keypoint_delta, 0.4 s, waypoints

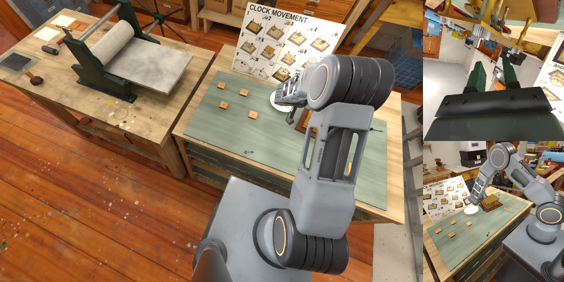R 435 589 456, 91 39 11, -32 52 79, 34. Base. Camera 729, 0 90 44, 100 0 0

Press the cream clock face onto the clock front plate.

R444539477479458631466497564
